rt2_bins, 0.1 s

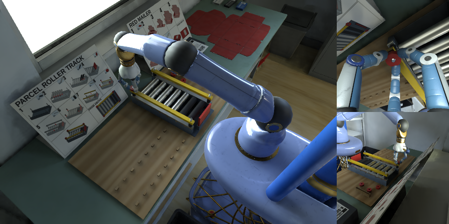R 641 29 118, -1 -1 -100, -88 -48 1, 23, tips 0 -19 146, 19 7 146, -13 15 145. Base. Camera 78 549 900, 35 -50 -79, -82 -57 0

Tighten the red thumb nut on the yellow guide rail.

0 128 128 128 128 128 128 239 128 122 130 136 130 132 124 137 132 128 128 128
